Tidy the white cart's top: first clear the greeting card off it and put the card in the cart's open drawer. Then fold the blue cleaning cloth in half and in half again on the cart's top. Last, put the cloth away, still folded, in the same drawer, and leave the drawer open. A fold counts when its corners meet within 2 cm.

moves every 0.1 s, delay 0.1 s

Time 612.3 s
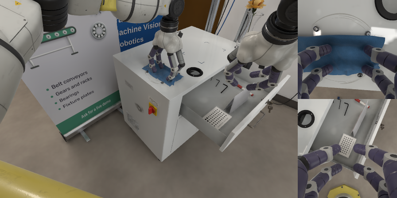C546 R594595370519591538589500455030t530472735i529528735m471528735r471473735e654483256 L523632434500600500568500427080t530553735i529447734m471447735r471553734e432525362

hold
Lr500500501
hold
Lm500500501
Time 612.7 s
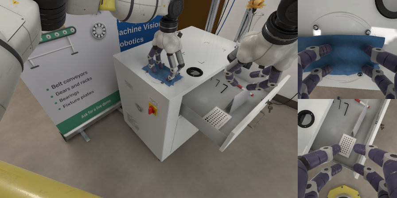C546 R594595370519591538589500455030t530472735i529528735m471528735r471473735e654483256 L522632434500600500568500427080t530553735i529447734m471447734r471553734e431525362

hold
Rt500505500i500495500m500495500r500506500 L500500500t500494500i500506500m500505500r500494500
R498501501500499500500 L500499500t500488500i500512500m500512500r500487500
R495502503501497500500t500505500i500495500m500495500 L500496500t500488500i500512500m500512500r500487500
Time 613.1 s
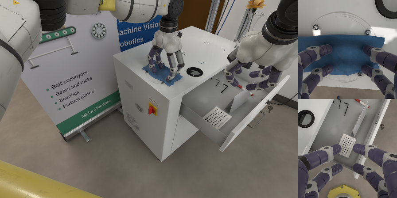C546 R594595370519591538589500455025t530475735i529525735m471525735r471476735e654483256 L522632433500600500568500427074t530549735i529450735m471450735r471549735e431525362

R492504506502495500500t500502499i500497499m500497499r500504498 L500492500t500488500i500512500m500512500r500487500
R488505508503493500500t500506498i500491497m500491497r500510496e499502503 L499487500t500488500i500512500m500512500r500488500e500491497
R483506511504491501500t500502500i500497499m500497499r500504499e499503504 L497484501500501499500t500495500i500510500m500505500r500494500e496489497
R480506514505489501500t500504499i500493498m500493498r500506498 L493482502501501498500t500495500i500505500m500505500r500495500
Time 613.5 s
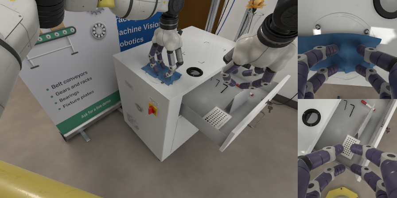C546 R590597373516589542593501463012t530480733i529518733m471518733r471484733e654484257 L522628433500600500568500427041t530533735i529466735m471466735r471533735e431523362

R477506516506487501500t500498501i500503502m500503502r500494502 L487483505502502496500t500497499i500503499m500504499r500495499
R475506518507485501500i500504502 L481485506503504495500t500491497i500509497m500512497r500487496
R473506519508484502500t500498501 L474486508505505493500t500498499i500503499m500503499r500496499
R472505520508484502500r500498501e505512506 L471486510505505491500t500502501i500499501m500499501r500504501
